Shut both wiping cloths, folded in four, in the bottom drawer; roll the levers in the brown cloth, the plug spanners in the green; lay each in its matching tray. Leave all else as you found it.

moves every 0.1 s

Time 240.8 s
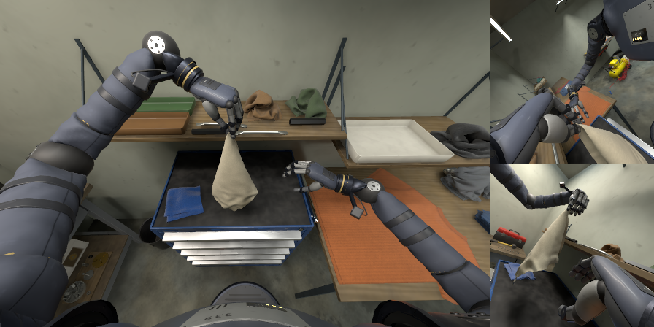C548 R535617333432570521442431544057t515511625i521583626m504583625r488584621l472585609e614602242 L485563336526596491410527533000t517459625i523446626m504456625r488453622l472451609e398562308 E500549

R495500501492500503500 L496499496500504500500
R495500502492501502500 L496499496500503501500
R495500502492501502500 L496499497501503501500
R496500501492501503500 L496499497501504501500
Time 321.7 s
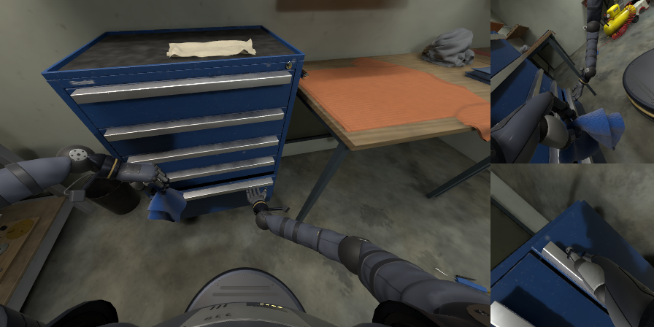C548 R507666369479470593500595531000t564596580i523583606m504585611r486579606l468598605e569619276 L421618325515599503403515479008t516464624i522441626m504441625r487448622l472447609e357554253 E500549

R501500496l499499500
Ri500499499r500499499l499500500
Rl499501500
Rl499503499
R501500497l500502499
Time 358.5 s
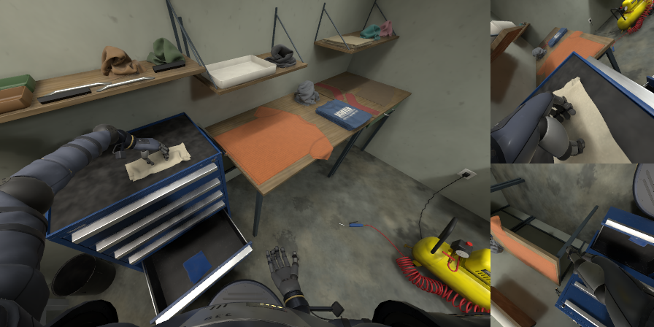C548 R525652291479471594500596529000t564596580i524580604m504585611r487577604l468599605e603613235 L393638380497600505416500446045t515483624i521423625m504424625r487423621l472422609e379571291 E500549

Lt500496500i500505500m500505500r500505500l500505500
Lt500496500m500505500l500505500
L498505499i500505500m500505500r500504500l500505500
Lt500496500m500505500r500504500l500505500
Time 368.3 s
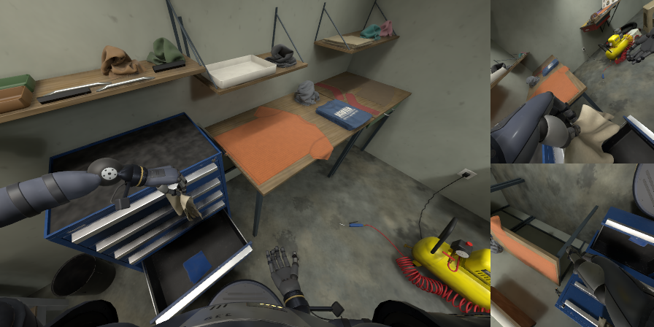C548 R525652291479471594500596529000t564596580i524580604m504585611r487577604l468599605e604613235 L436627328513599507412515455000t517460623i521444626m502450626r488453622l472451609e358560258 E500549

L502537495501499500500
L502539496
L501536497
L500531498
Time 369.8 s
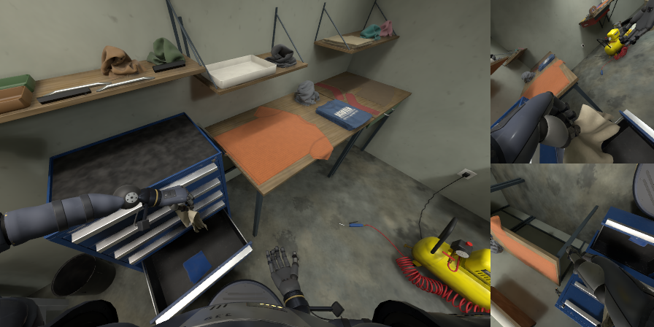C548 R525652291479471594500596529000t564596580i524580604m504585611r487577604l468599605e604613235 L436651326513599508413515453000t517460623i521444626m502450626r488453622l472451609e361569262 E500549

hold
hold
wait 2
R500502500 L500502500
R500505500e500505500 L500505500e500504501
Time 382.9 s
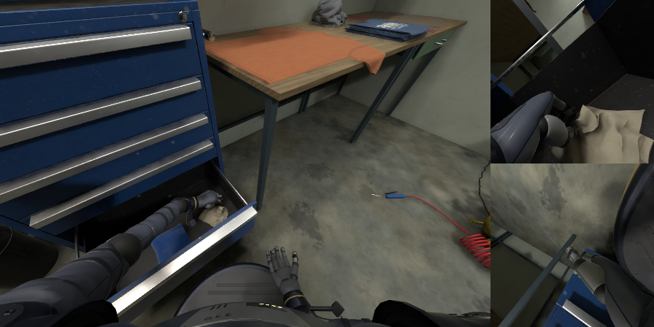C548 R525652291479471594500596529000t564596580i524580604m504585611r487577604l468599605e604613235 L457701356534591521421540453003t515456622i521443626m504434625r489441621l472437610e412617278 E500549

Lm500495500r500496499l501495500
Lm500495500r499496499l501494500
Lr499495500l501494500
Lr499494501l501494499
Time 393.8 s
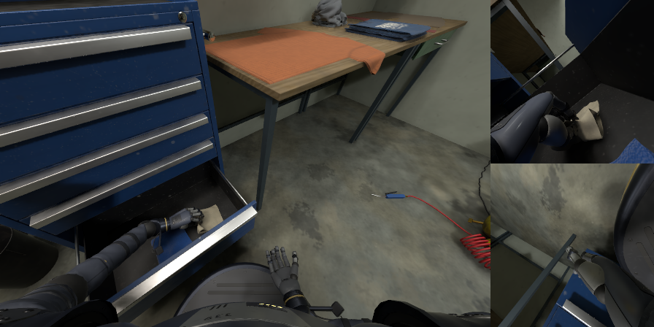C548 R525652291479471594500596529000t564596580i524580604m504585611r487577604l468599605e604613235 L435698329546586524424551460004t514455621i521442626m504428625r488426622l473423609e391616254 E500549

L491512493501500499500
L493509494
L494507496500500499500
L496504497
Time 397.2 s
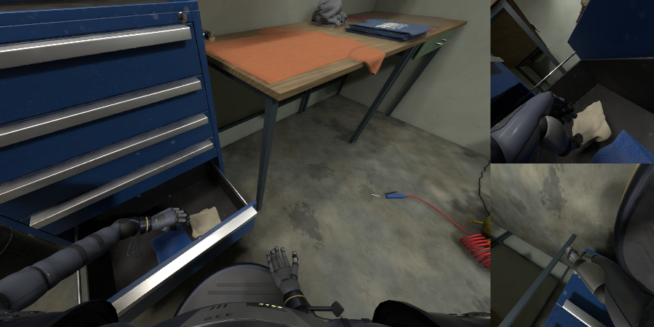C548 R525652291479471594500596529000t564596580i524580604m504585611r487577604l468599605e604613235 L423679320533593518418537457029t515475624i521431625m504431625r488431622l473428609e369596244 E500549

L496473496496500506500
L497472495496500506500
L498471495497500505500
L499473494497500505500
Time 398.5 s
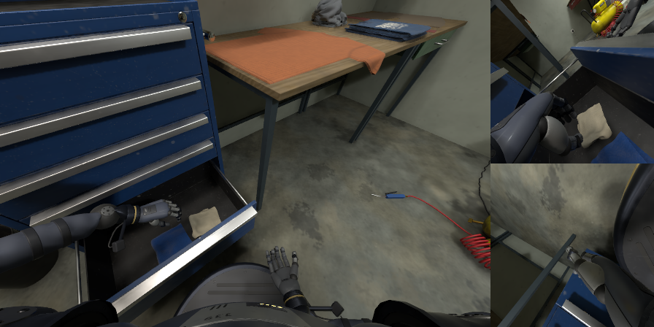C548 R524652291478472594500596529000t564596580i524580604m504585611r487577604l468599605e603613235 L421658316518598509414520454029t515475624i521431625m504431625r488431622l473428609e358571246 E500549

R479501500498493500500 L504483501
R473502501497491500500 L505480501500501500500
R468502502497489500500 L508477501
R466502504497488500500 L509474502500501500500
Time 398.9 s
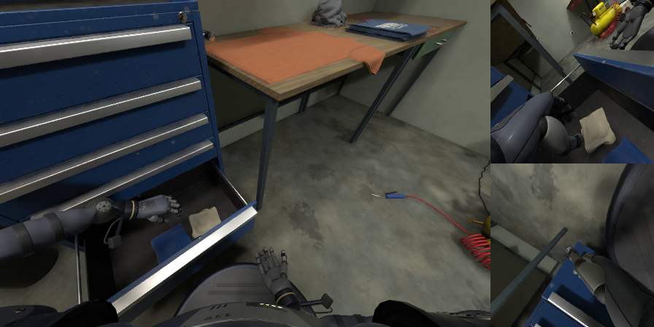C548 R513653291467475591496597525000t564596580i524580604m504585611r487577604l468599605e600615237 L424650316518598509413520455029t515475624i521431625m504431625r488431622l473428609e357567246 E500549

R466501506496488499500 L510473504
R467501508496488499500 L509473505500501500500
R467500510497489500500e487507520 L509473506500502500500
R468500512498491500500e485508521 L510474508500502499500
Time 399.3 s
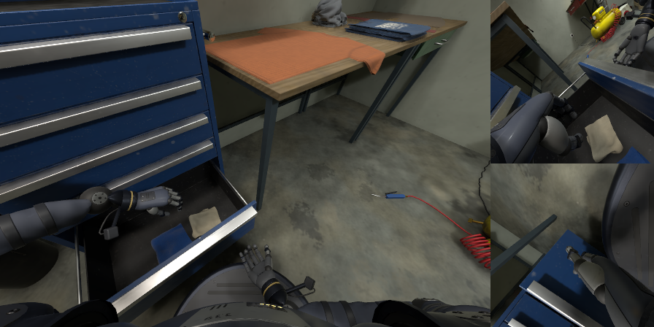C548 R497654294452479585493598520000t564596580i524580604m504585611r487577604l468599605e595619244 L427638318517598509412520457029t515475624i521431625m504431625r488431622l473428609e356563246 E500549

R471500513499493500500e484507518 L510477508
R474500514500494500500 L509480507500501500500
R480500513500495500500 L508484506500501500500
R485499510 L506489504
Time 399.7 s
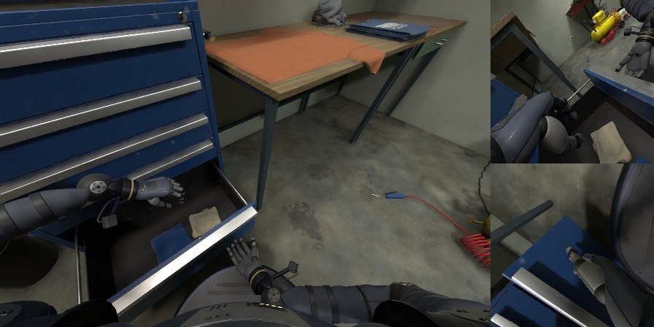C548 R486654300444480580491598518000t564596580i524580604m504585611r487577604l468599605e588621251 L431629321518598509411520458029t515475624i521431625m504431625r488431622l473428609e357563248 E500549

R492499505500498499500 L503494502500501500500
hold
hold
hold
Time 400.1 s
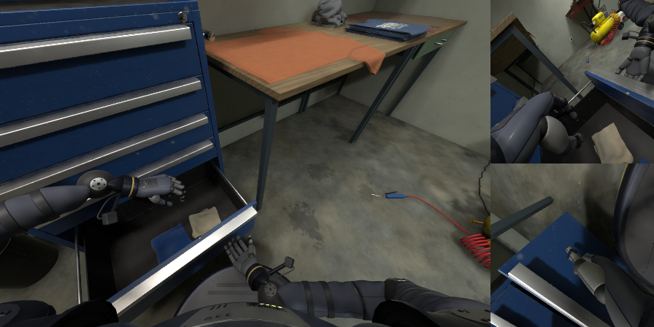C548 R484653301443480579491598518000t564596580i524580604m504585611r487577604l468599605e587622252 L432628322518598509411520459029t515475624i521431625m504431625r488431622l473428609e357563249 E500549

R504500502
R508500505500498501500
R511499508500497501500
R512499511500496500500
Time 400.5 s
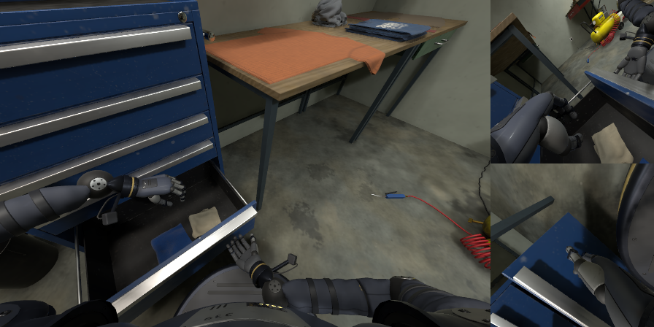C548 R487653303441480578490598518000t564596580i524580604m504585611r487577604l468599605e590620254 L432628322518598509411520459029t515475624i521431625m504431625r488431622l473428609e357563249 E500549

R511500514500494500500
R510500517500494500500
R505500519500495500500
R499499519500497500500
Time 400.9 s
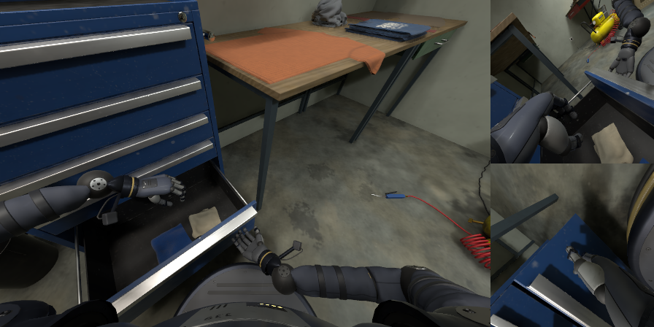C548 R490653310435480573488598517000t564596580i524580604m504585611r487577604l468599605e596615259 L432628322518598509411520459029t515475624i521431625m504431625r488431622l473428609e357563249 E500549

R495499519
R492499518
R491500519
R489499522m500501501
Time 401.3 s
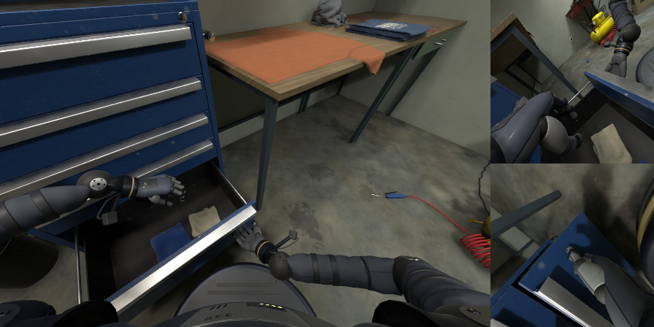C548 R487653317434480572488598516000t564596580i524580604m504582609r487577604l468599605e593614264 L432628322518598509411520459029t515475624i521431625m504431625r488431622l473428609e357563249 E500549

R489498523501500500500
R489498522
R489499521
R489499521m501501502
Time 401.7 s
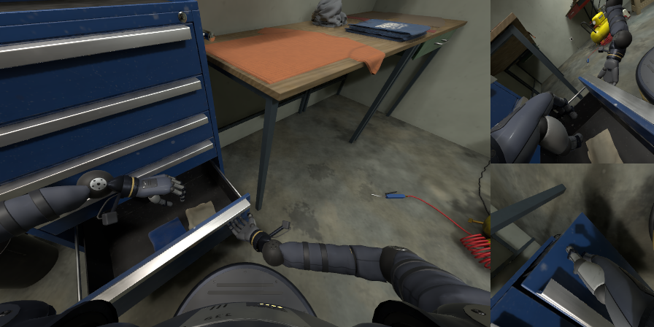C548 R483653325434480572488598516000t564596580i524580604m504583609r487577604l468599605e588615269 L432628322518598509411520459029t515475624i521431625m504431625r488431622l473428609e357563249 E500549

R490499521
R489499521
R488498520
R488498520
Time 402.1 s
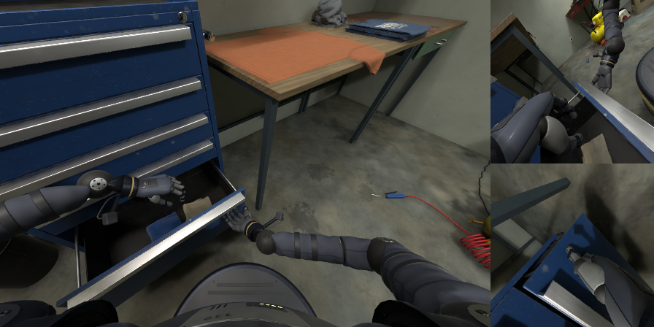C548 R478653333434480572488598516000t564596580i524580604m504582609r487577604l468599605e583615274 L432628322518598509411520459029t515475624i521431625m504431625r488431622l473428609e357563249 E500549

R489499520
R490499520
R490499520
R489499520
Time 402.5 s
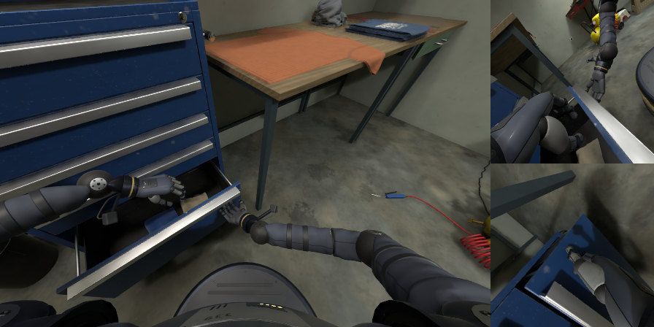C548 R474653340434480572488598516000t564596580i524580604m504582609r487577604l468599605e578614279 L432628322518598509411520459029t515475624i521431625m504431625r488431622l473428609e357563249 E500549

R489499520
R489499520
R488499520
R487499520
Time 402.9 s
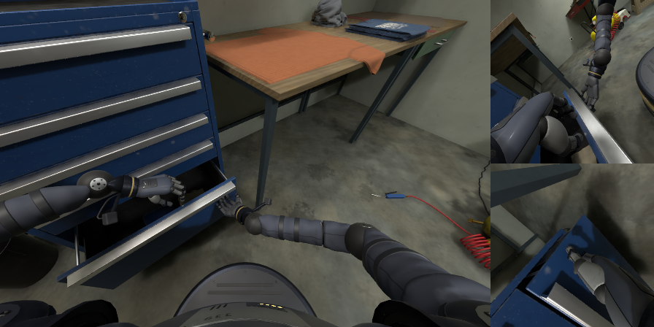C548 R469653348434480572488598516000t564596580i524580604m504582609r487577604l468599605e572613284 L432628322518598509411520459029t515475624i521431625m504431625r488431622l473428609e357563249 E500549

R486498519
R486498519
R486498518
R485498517
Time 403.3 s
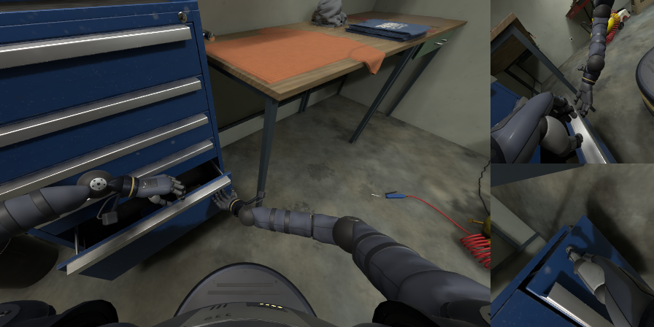C548 R464653355434480572489598516000t564596580i524580604m505582609r487577604l468599605e565612288 L432628322518598509411520459029t515475624i521431625m504431625r488431622l473428609e357563249 E500549

R484498517
R483498516
R483498516
R483499516
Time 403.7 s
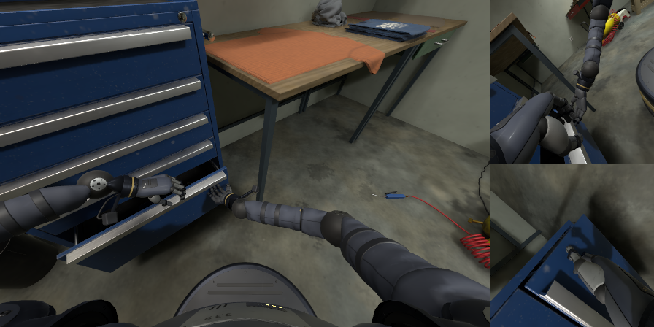C548 R458653361434480572489598516000t564596580i524580604m505582609r487577604l468599605e557611291 L432628322518598509411520459029t515475624i521431625m504431625r488431622l473428609e357563249 E500549

R484499515
R485498513
R489499510
R491499507
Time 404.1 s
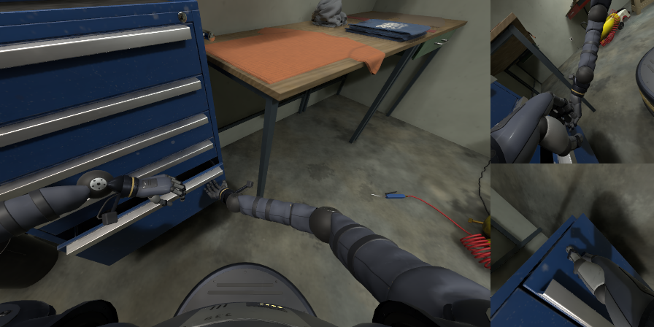C548 R453653367434480572489598517000t564596580i524580604m505582609r487577604l468599605e550609293 L432628322518598509411520459029t515475624i521431625m504431625r488431622l473428609e357563249 E500549

hold
R496499501
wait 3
R498499501
R497498503
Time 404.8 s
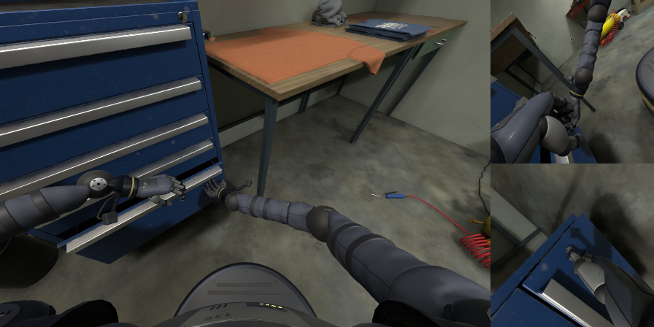C548 R452653368434480572489598516000t564596580i524580604m505582609r487577604l468599605e548609294 L432628322518598509411520459029t515475624i521431625m504431625r488431622l473428609e357563249 E500549

R496498504
R495499504
R495499504
R495499505
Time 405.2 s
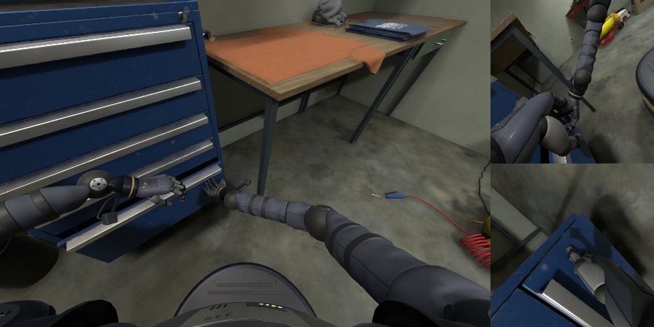C548 R450653369434480572489598516000t564596580i524580604m505582609r487577604l468599605e547608294 L432628322518598509411520459029t515475624i521431625m504431625r488431622l473428609e357563249 E500549

R495499505
R495499504
R495499504
R494499505
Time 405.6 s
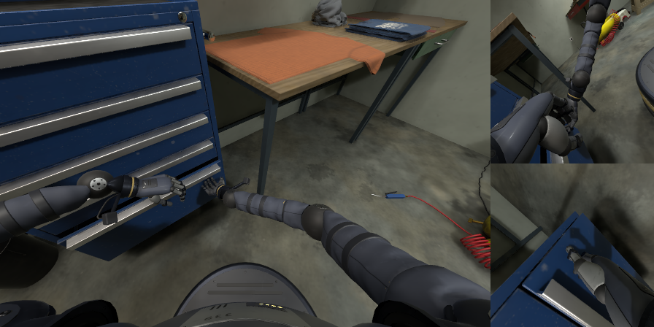C548 R449653371434480572489598516000t564596580i524580604m505581609r487577604l468599605e544608294 L432628322518598509411520459029t515475624i521431625m504431625r488431622l473428609e357563249 E500549

R494499505
R494499504
R495499504
R494499504
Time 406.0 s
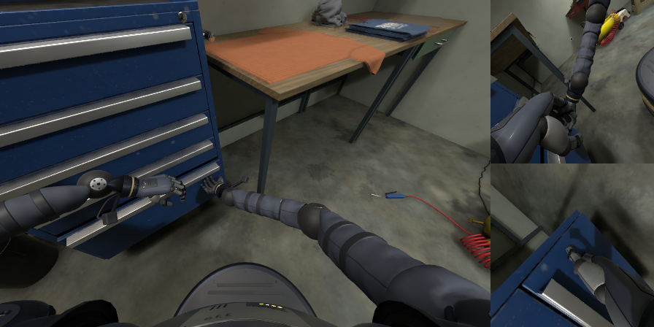C548 R448653373434480572489598516000t564596580i524580604m505581609r487577604l468599605e542607295 L432628322518598509411520459029t515475624i521431625m504431625r488431622l473428609e357563249 E500549

R494499504
R494499504
R494499504
R494499504
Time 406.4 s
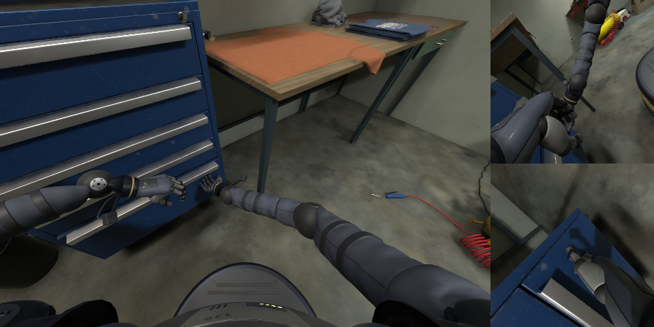C548 R446653375434480572489598517000t564596580i524580604m505583610r487577604l468599605e538606295 L432628322518598509411520459029t515475624i521431625m504431625r488431622l473428609e357563249 E500549

R496500504
R497500504
R497500504
R497500504
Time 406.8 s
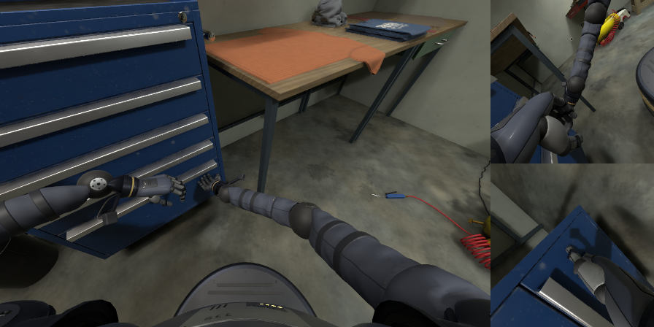C548 R444653377434480572488598517000t564596580i524580604m505583611r487577604l468599605e535606295 L432628322518598509411520459029t515475624i521431625m504431625r488431622l473428609e357563249 E500549

R497500504
R497499504
R497498504
R497498505m500502501
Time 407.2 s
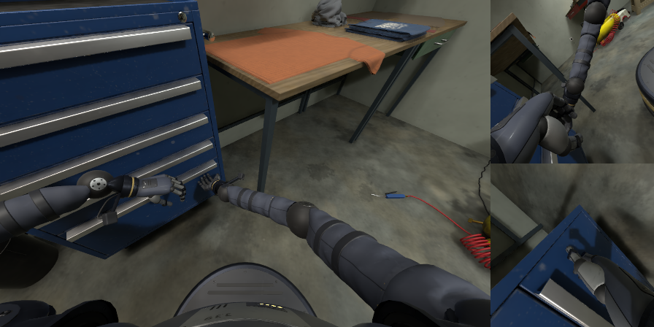C548 R443654377434481572489598516000t564596580i524580604m505581608r487577604l468599605e533605295 L432628322518598509411520459029t515475624i521431625m504431625r488431622l473428609e357563249 E500549

hold
R500500500500500500500m500503502
hold
R500499500
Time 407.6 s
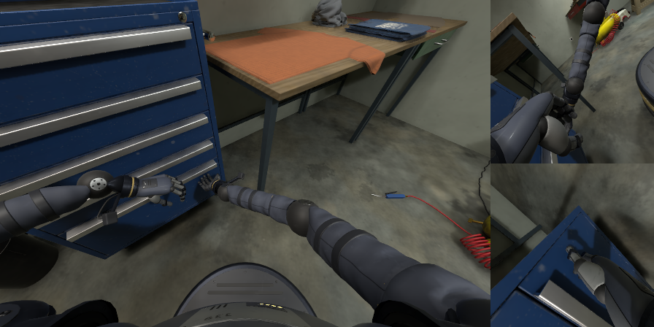C548 R444654377433482572490598515000t564596580i524580604m505581608r487577604l468599605e534604296 L432628322518598509411520459029t515475624i521431625m504431625r488431622l473428609e357563248 E500549

hold
hold
hold
R503499496
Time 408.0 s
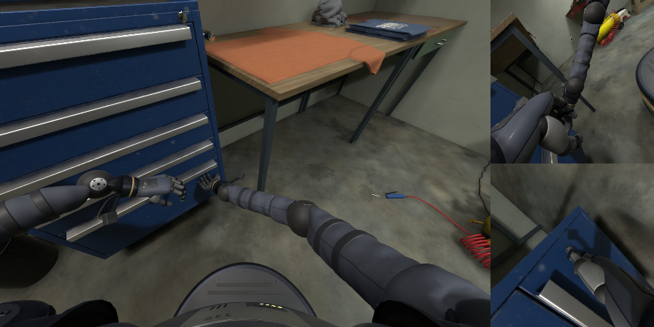C548 R444654377433482572489598515000t564596580i524580604m505582609r487577604l468599605e534605295 L432628322518598509411520459029t515475624i521431625m504431625r488431622l473428609e357563249 E500549

R507498490
R513500483501500501500
R517500478
R519500475
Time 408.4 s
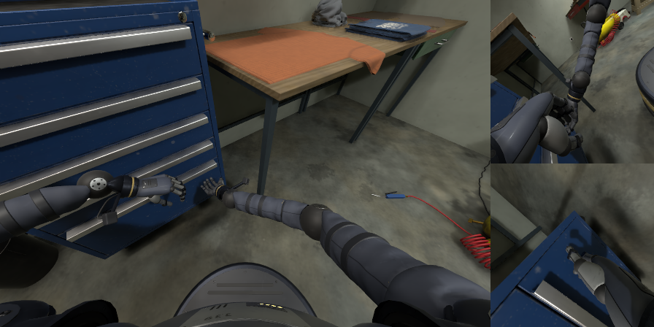C548 R450654369434481572489598516000t564596580i524580604m505583610r487577604l468599605e544608294 L432628322518598509411520459029t515475624i521431625m504431625r488431622l473428609e357563249 E500549

R519499474501500500500
R519499475
R518500476501500501500
R515501481501500501500
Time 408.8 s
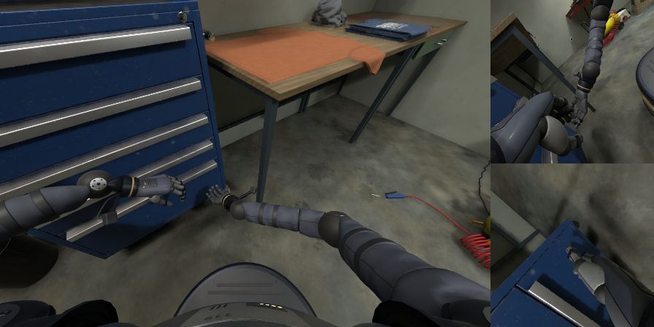C548 R457654359434480572488598517000t564596580i524580604m505583610r487577604l468599605e557611290 L432628322518598509411520459029t515475624i521431625m504431625r488431622l473428609e357563249 E500549

R511500487
R505499493
hold
R500500500
hold
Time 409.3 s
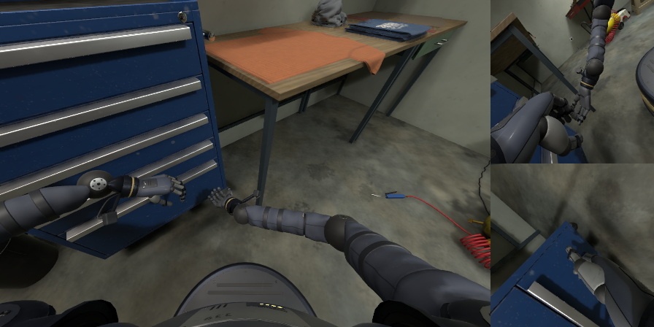C548 R460654356434479572488598517000t564596580i524580604m505583610r487577604l468599605e561612288 L432628322518598509411520459029t515475624i521431625m504431625r488431622l473428609e357563249 E500549

hold
R501501500500501501500
R503501499498502502500
R507502499496504505500
R510502499493506508500
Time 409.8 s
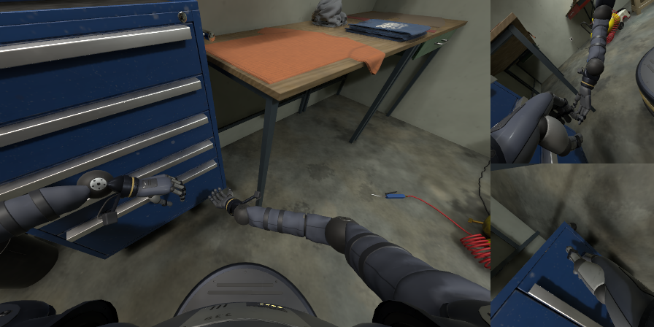C548 R461654356437479575485598515000t564596580i524580604m505583610r487577604l468599605e561614287 L432628322518598509411520459029t515475624i521431625m504431625r488431622l473428609e357563249 E500549

R514503498491507510500e509503494
R517504497489509512500e512502493
R521505497487511514500e513505490
R524505495486513517500e515507486
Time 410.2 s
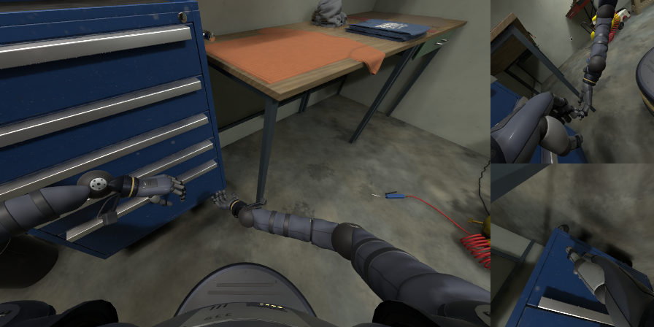C548 R469656355451482586469595502000t564596580i524580604m505583610r487577604l468599605e566615283 L432628322518598509411520459029t515475624i521431625m504431625r488431622l473428609e357563249 E500549

R527506495485515519500e517507484
R530507494483517521500e518506482
R533507492482518523500e519506480
R535506491482520525500e521505478
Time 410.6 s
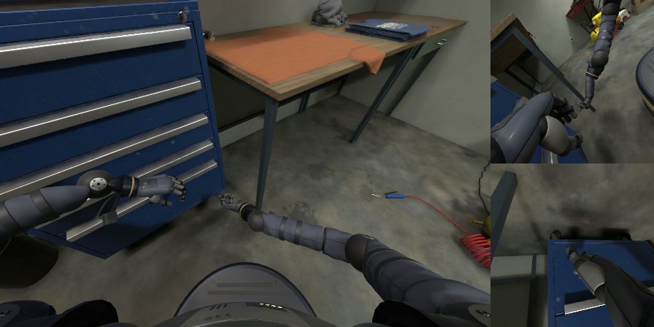C548 R483659353478495597440580491000t564596580i524580604m505583610r487577604l468599605e574618276 L432628322518598509411520459029t515475624i521431625m504431625r488431622l473428609e357563249 E500549

R536506490482521526500e522504477
R537505489482521527500e522503476
R538504487482522528500e523501474
R539502486482523528500e523500474
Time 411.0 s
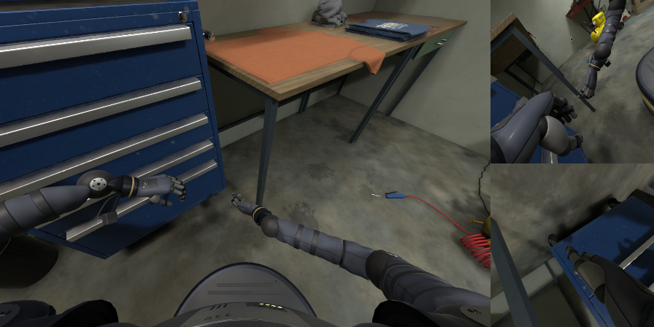C548 R500663348507519598412547497000t564596580i524580604m505583610r487577604l468599605e584619266 L432628322518598509411520459029t515475624i521431625m504431625r488431622l473428609e357563249 E500549

R538501485483523528500e523498474
R537499484484523529500e523496474
R535496484486523529500e523494474
R533493484487522529500e522492475
